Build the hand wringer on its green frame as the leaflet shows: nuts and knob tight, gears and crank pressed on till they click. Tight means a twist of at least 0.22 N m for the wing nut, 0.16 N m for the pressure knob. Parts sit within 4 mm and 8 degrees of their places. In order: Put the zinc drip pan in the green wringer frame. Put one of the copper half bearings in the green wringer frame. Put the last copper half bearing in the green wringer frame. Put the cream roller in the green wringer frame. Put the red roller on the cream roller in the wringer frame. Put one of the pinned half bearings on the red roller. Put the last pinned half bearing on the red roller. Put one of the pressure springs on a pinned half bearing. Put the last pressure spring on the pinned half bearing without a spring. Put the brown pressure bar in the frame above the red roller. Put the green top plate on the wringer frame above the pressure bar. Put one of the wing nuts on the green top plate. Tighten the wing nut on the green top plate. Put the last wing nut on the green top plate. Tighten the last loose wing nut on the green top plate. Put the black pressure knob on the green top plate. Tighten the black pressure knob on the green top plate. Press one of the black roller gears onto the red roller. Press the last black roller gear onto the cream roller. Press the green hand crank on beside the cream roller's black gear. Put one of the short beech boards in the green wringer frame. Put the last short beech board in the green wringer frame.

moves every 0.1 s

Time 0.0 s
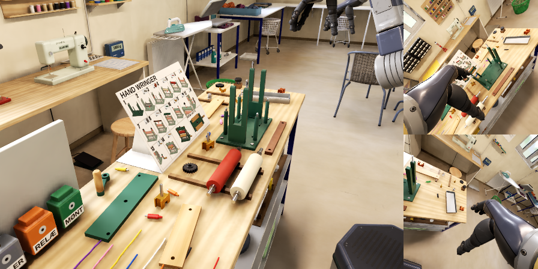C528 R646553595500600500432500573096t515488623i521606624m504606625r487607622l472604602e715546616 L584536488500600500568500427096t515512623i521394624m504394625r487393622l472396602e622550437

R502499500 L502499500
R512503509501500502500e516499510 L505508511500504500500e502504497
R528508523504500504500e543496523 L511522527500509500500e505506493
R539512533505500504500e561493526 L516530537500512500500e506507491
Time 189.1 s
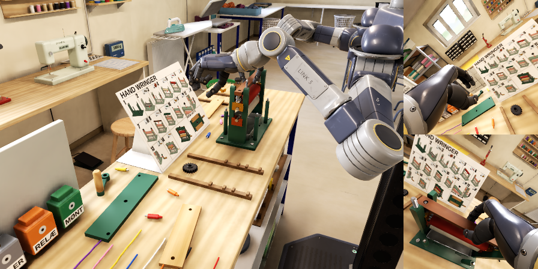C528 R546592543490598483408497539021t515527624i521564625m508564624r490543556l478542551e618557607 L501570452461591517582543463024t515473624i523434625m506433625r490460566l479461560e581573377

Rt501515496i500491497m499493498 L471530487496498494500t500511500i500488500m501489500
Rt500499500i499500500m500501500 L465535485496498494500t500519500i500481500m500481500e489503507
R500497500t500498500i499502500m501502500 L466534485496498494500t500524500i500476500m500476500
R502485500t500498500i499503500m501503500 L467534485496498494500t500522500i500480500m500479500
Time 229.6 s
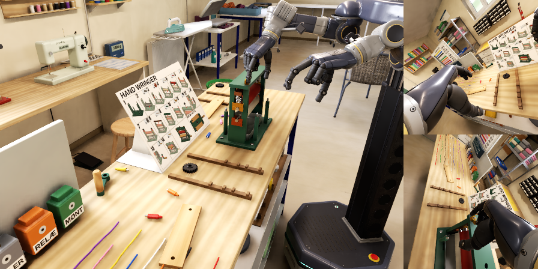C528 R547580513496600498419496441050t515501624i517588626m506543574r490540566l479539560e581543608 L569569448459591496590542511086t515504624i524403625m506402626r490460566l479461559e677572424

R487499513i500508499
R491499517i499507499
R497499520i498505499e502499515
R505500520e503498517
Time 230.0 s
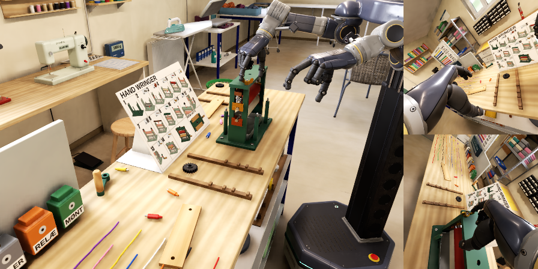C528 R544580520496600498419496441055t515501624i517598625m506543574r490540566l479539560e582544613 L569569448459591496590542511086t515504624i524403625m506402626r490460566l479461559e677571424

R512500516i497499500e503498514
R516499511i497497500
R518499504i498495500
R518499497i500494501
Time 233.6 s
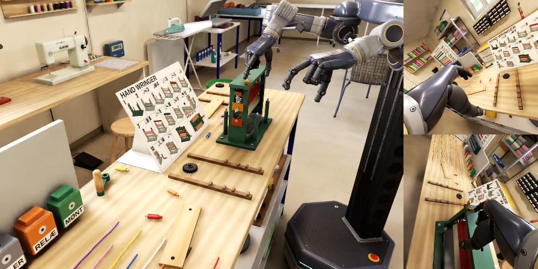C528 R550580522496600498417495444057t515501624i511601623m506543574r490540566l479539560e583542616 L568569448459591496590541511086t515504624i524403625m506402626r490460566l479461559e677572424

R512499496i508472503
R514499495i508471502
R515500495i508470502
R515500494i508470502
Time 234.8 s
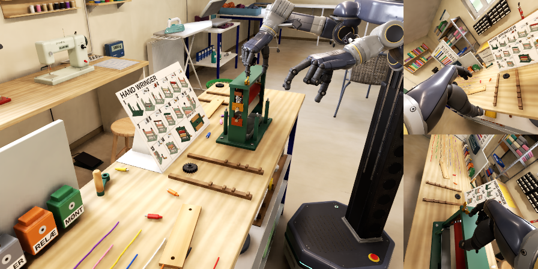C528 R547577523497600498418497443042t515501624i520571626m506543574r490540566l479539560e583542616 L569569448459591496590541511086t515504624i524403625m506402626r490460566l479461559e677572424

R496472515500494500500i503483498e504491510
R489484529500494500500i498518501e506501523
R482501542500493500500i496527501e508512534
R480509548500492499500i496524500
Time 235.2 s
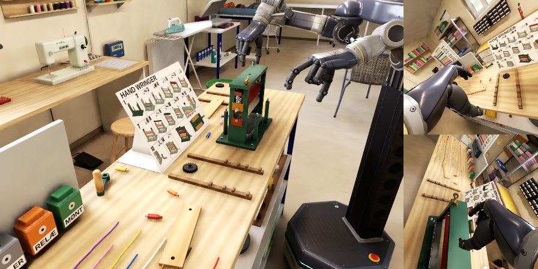C528 R542572537497600499424497435049t515501624i518586626m506543574r490540566l479539560e586542626 L569569448459591496590542510086t515504624i524403625m506402626r490460566l479461559e677572424

R483510549500491499500i496512499
R485509548500491500500
R486509548501492500500e514517528
R488512548501492500500e515516526
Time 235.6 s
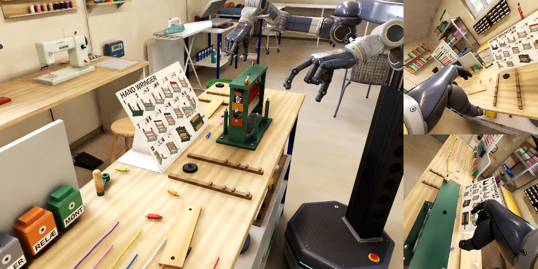C528 R535577559498600499433497426053t515500624i515593626m506543574r490540566l479539560e591551640 L569569448459591496590542511086t515504624i524403625m506402626r490460566l479461559e677572424

R490516547500492499500e513519522
R494521546500492499500e516523521
R500526545501492500500e518523521
R506529542501493500500e520524520
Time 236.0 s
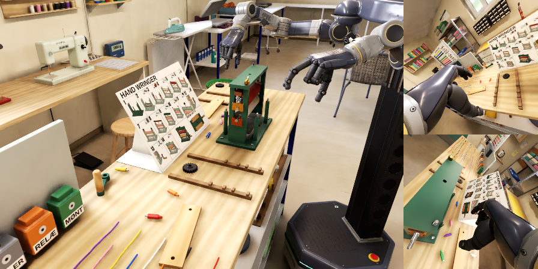C528 R533587579498600499443498418053t515500624i515593626m506543574r490540566l479539560e599560651 L569569448459591496590541511086t515504624i524403625m506402626r490460566l479461559e677571424

R510532539501494499500e521526518
R512532538501494500500e523524517
R513533537501494500500e524523515
R513533536500494499500e523522512
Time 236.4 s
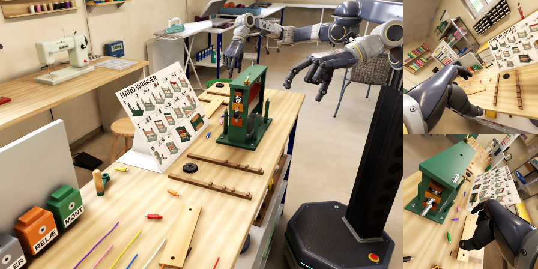C528 R537602595499600499451499413053t515500624i515593626m506543574r490540566l479539560e609571659 L569569448459591496590542510086t515504624i524403625m506402626r490460566l479461559e677571424

R513534536500494499500e523521510
R513534537501494500500e523521508
R513534537501494500500e521518506
R512533535501494499500e519515505
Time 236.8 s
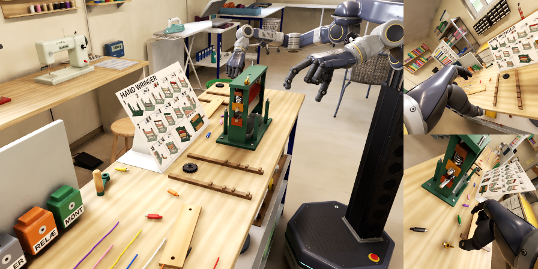C528 R543617612499600500459500409053t515500624i515593626m506543574r490540566l479539560e620581663 L569569448459591496590542510086t515504624i524403625m506402626r490460566l479461559e677572424

R511530532500495499500e516513503
R509522524500496500500
R506512514
R503507508501499500500
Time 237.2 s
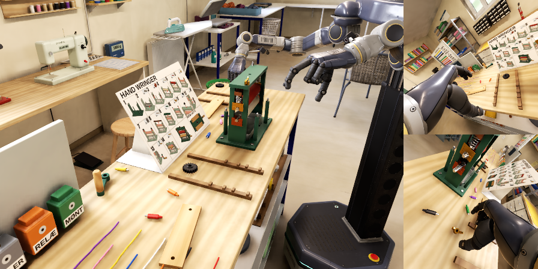C528 R546626621499600500463500407053t515500624i515593626m506543574r490540566l479539560e626585664 L569569448459591496590542510086t515504624i524403625m506402626r490460566l479461559e677572424

R502505505
R502504504
R502503504500499500500
R502503503
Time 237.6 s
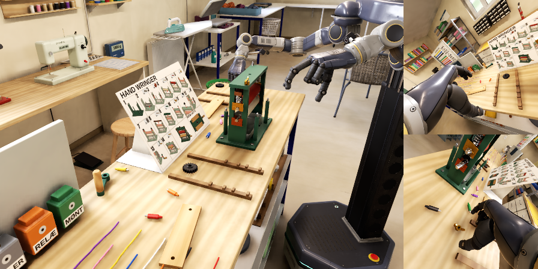C528 R546628623500600500465500406053t515500624i515593626m506543574r490540566l479539560e627586664 L569569448459591496590542510086t515504624i524403625m506402626r490460566l479461559e677572424

R502503501
hold
hold
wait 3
R501499499
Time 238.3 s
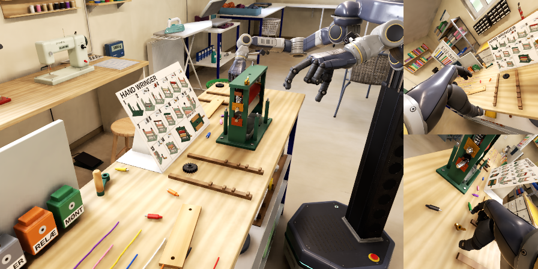C528 R546629623500600500465500406053t515500624i515593626m506543574r490540566l479539560e627587664 L569569448459591496590542510086t515504624i524403625m506402626r490460566l479461559e677572424

hold
R501500499
hold
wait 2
Rt500498501i501503500m500500508
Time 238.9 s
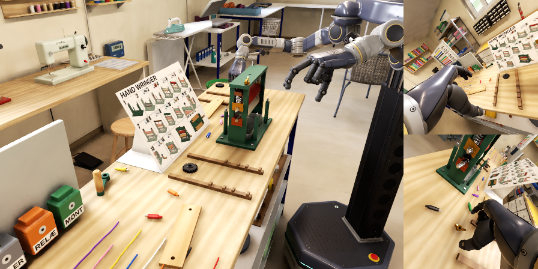C528 R546629622500600500465500406053t515500624i515593626m506543575r490540566l479539560e627587664 L569569448459591496590542510086t515504624i524403625m506402626r490460566l479461559e677572424

Rt500493500i504508500m499508528
Rt500490500i506509500m499535546
Rt500490499i507509499m500557540
Rm501547522
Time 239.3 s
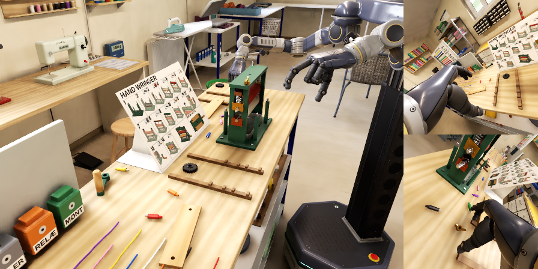C528 R546629622500600500465500406091t515489623i522604625m505586625r490540566l479539560e627587664 L569569448459591496590542511086t515504624i524403625m506402626r490460566l479461559e677572424

Rm501528503
Rm501513499
hold
Rt500509502i500496501m500495500
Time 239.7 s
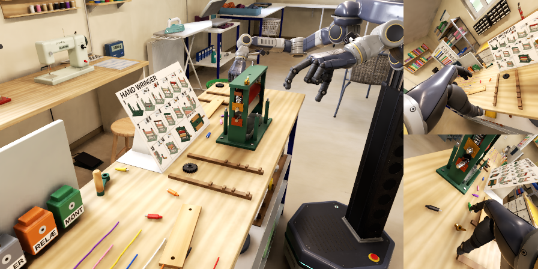C528 R546629622500600500465500406096t515488623i523604625m506606625r490540566l479539560e627587664 L569569448459591496590542510086t515504624i524403625m506402626r490460566l479461559e677572424

Rt500517501i500488500m500488500
Ri500490500m500488500
Rt500510500i500493499m500488500
Rt500512500i500491499m500488500
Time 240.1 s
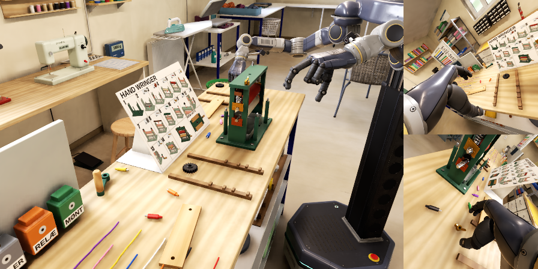C528 R546629622500600500465500406070t515506624i523591626m506589625r490540566l479539560e627587664 L569569448459591496590542510086t515504624i524403625m506402626r490460566l479461559e677572424

Rt500514500i500489500m500488500
Rt500512500i500489500m500488500
Rt500510500i500488500m500488500
Rt500502500i500489500m500495500
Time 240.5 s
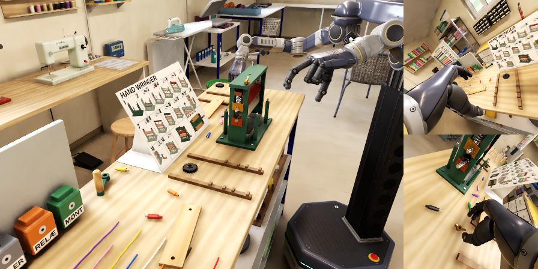C528 R546629622500600500465500406039t515520625i523576626m506574625r490540566l479539560e627587664 L569569448459591496590542510086t515504624i524403625m506402626r490460566l479461559e677572424

Rt500502500i500495500m500495500
Rt500499500m500499500
Rt500505499i500499499m500496499l500500499
Rt500503500i500498500m500499500l501500500
Rt500505499i500497499m500497499
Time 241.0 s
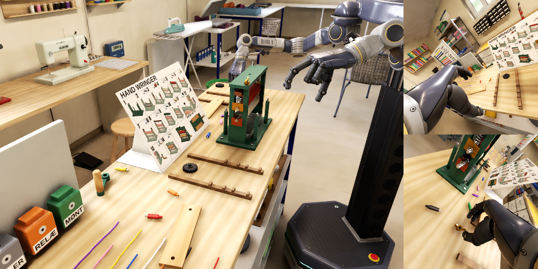C528 R546629622500600500465500406033t515523624i523571625m506570625r490540566l479539559e627587664 L569569448459591496590542510086t515504624i524403625m506402626r490460566l479461559e677572424

R501502500t499500500i500499500m500500501
R501514500
R501527500
R501529500500499500500t500499500e500509495
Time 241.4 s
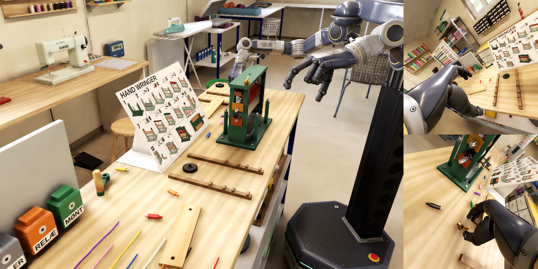C528 R546635622500600500465500406032t515524624i523570625m506570626r490540566l479539559e627590662 L569569448459591496590542511086t515504624i524403625m506402626r490460566l479461559e677572424

R501524501m500500499
R501517500500500500500
R501511500
R501505500
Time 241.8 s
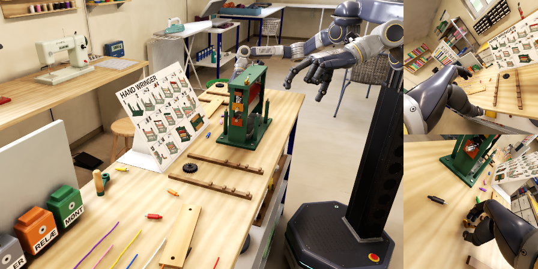C528 R546644622500600500465500406032t515523624i523570625m506570625r490540566l479539559e628593661 L569569448459591496590542510086t515504624i524403625m506402626r490460566l479461559e677572424

hold
hold
hold
Rt500504500i500497500m500496500
hold
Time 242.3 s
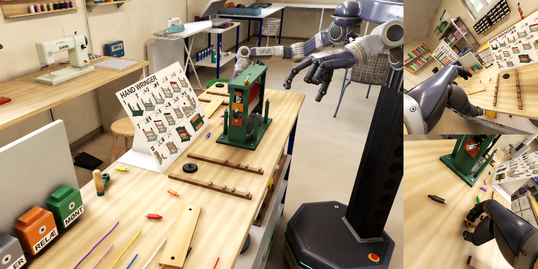C528 R546644622500600500465500406029t515525624i523569625m506568625r490540566l479539559e628593661 L569569448459591496590542510086t515504624i524403625m506402626r490460566l479461559e677572424

Rt500504500i500496500m500496500
Rt500503500i500496500m500496500
Rt500503500m500496500
Rt500503500i500496500m500496500
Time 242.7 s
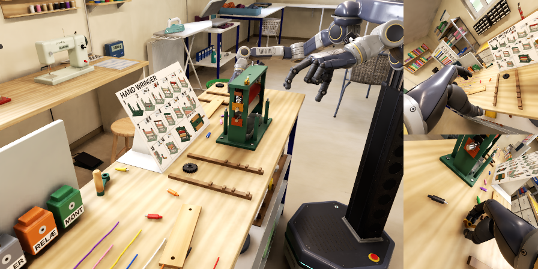C528 R546644622500600500465500406020t515529624i523565625m506563625r490540566l479539559e628593661 L569569448459591496590542511086t515504624i524403625m506402626r490460566l479461559e677572424

Rt500503500i500496500m500496500
Rt500503500m500496500
Rt500503500i500496500m500496500
Rt500503500i500496500m500495500
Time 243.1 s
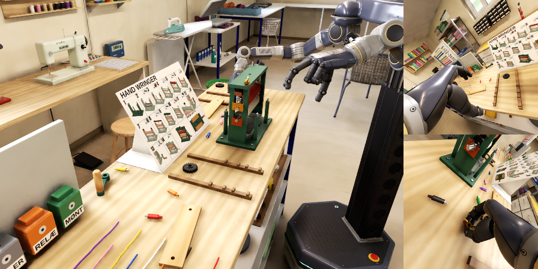C528 R546644622500600500465500406013t515532624i523560625m506559625r490540566l479539559e628593661 L569569448459591496590542511086t515504624i524403625m506402626r490460566l479461559e677572424

Rt500499500i500496500m501500500
Rt500503499i500500499m500499499
Rt501511497i499497499m500497498r500500498l500500498
Rt502517495i499495498m499493497r500500497
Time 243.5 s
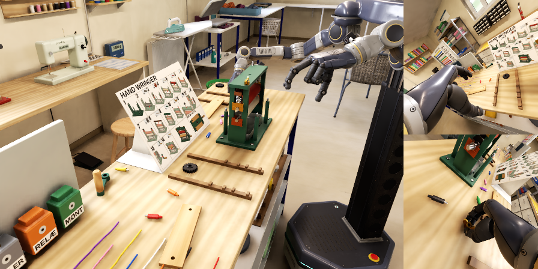C528 R546644622500600500465500406011t515533624i523560625m506558625r490540565l479539558e628593661 L569569448459591496590542510086t515504624i524403625m506402626r490460566l479461559e677572424

Rt502516495i499493498l500500497
Rt501515495i499491497m500492497r500500497
Rr500500497l501500498
Rr500500497l501501498
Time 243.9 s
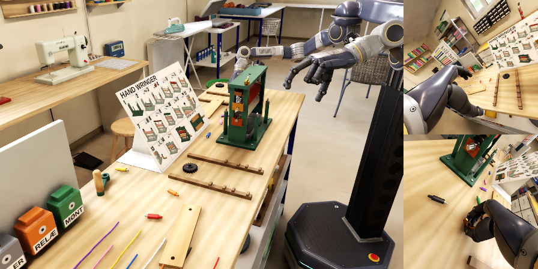C528 R546644622500600500465500406009t516534624i524560625m507557625r490540561l479539556e628593661 L569569448459591496590542510086t515504624i524403625m506402626r490460566l479461559e677572424

Rr500500497l500501498
hold
Rr500501497l500500498
hold
Rl500501498
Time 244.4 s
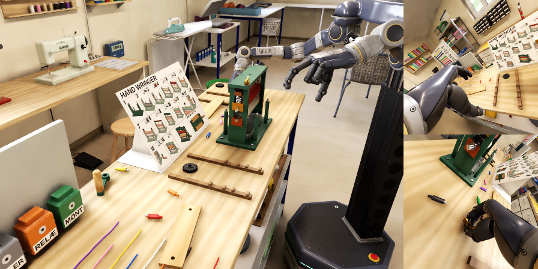C528 R546644622500600500465500406009t516534624i524559625m507557625r490541557l479540553e628593661 L569569448459591496590542511086t515504624i524403625m506402626r490460566l479461559e677572424

R501495500
R501487500m499493497r499501499l500501499
R501477500
R501469500
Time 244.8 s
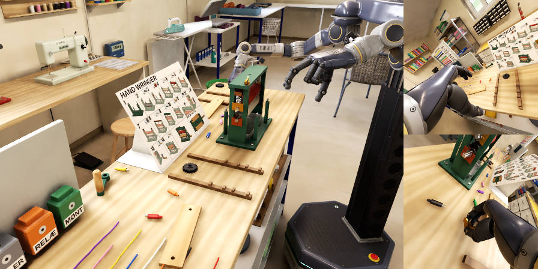C528 R546637622500600500465500406009t516534624i524559625m506557625r490541556l478541551e627591662 L569569448459591496590542510086t515504624i524403625m506402626r490460566l479461559e677572424

R501473500i498491497r500502499
R501487500
R501497501
hold
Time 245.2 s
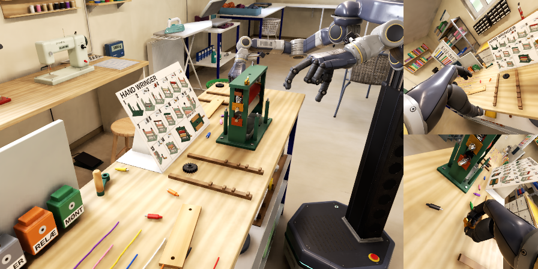C528 R546632622500600500465500406009t516534624i524559625m506557625r490543556l478541551e627589663 L569569448459591496590542510086t515504624i524403625m506402626r490460566l479461559e677572424

hold
R502480491500503500500e499489505
R504461481500506500500
R505454478499507500500
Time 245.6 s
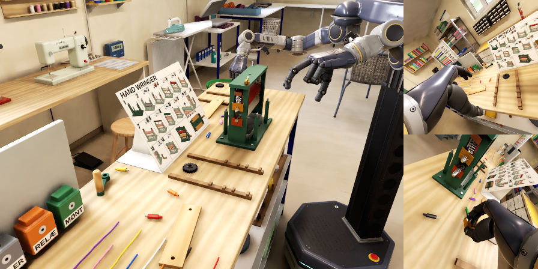C528 R547621617500600500460500408009t516534624i524559625m506557625r490543556l478541551e627585665 L569569448459591496590542510086t515504624i524403625m506402626r490460566l479461559e677572424

R504455479499508500500
R503455479499508500500e493479505
R504455479499507500500e491477504
R504456479499507501500t499514495e489476502
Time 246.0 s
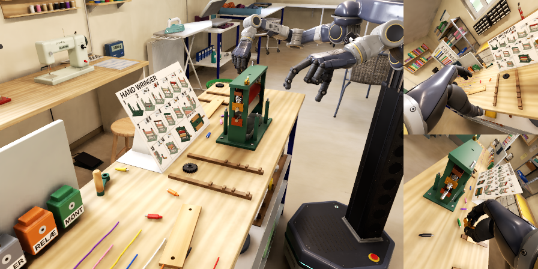C528 R548601608500600499449499414009t516534624i524559625m506557625r490543556l478541551e624576667 L569569448459591496590542510086t515504624i524403625m506402626r490460566l479461559e677572424

R504456478499507501500e487475500
R505457475499508500500e487475499
R505460472499510500500e484473496
R505464468499512500500e483472494
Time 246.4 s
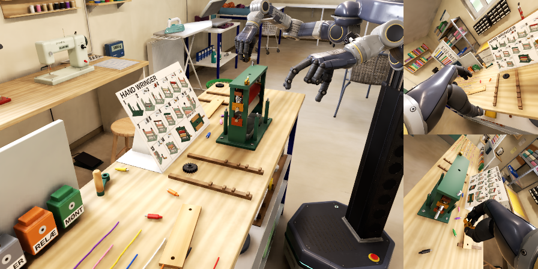C528 R550582596499600498438498422009t515534624i524559625m506557625r490543556l478541551e618565666 L569569448459591496590542511086t515504624i524403625m506402626r490460566l479461559e677572424

R506469463499513501500e483471492
R507475459499514501500e481470488
R507481459498514500500e480473486
R506491466498512500500
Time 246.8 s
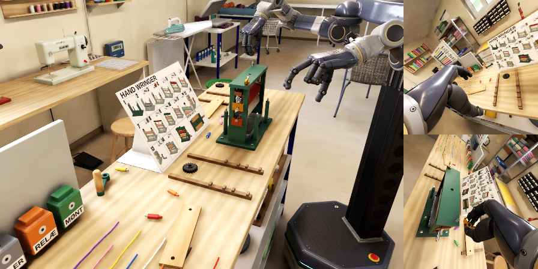C528 R552572578498600497423496436009t515534624i524559625m506557625r490543556l478541551e610552662 L569569448459591496590542511086t515504624i524403625m506402626r490460566l479461559e677572424

R504501476499509501500
R503507488499505500500
R502506498
hold
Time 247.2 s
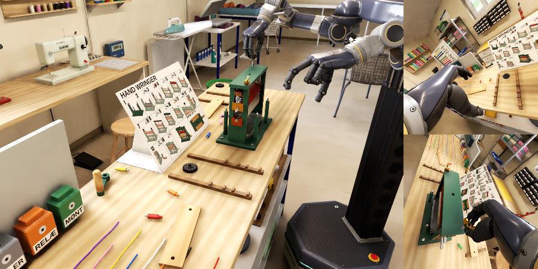C528 R553575573498600496419496441009t515534624i524559625m506557625r490543556l478541551e607550659 L569569448459591496590542511086t515504624i524403625m506402626r490460566l479461559e677571424

hold
hold
hold
R501503500500500502500
R502507500499500503500
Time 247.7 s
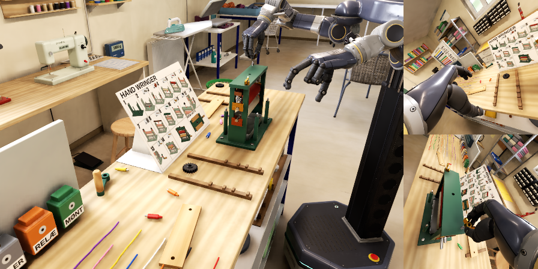C528 R553576573497600496419495441009t515534624i524559625m506557625r490543556l478541551e607550659 L569569448459591496590542511086t515504624i524403625m506402626r490460566l479461559e677571424

R502506501
R501503501
R501503501
R501503501
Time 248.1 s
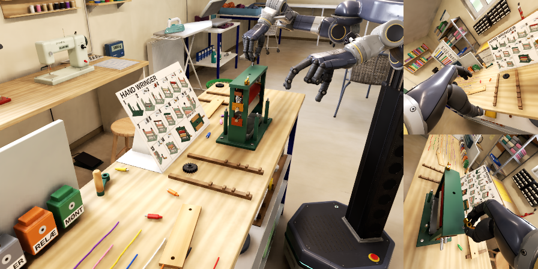C528 R553578573495600495419493441009t515534624i524559625m506557625r490543556l478541551e608552660 L569569448459591496590542511086t515504624i524403625m506402626r490460566l479461559e677571424

R501502501
hold
hold
hold
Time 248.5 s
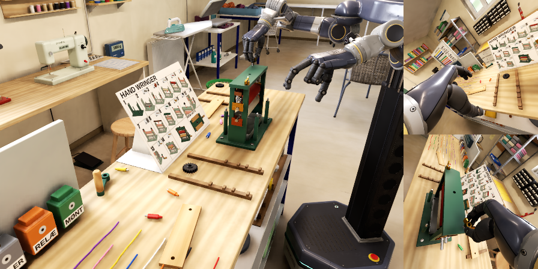C528 R553579573495600495419493441009t515534624i524559625m506557625r490543556l478541551e608553660 L569569448459591496590542511086t515504624i524403625m506402626r490460566l479461559e677571424

R502504500
R501508500
R501506500
hold
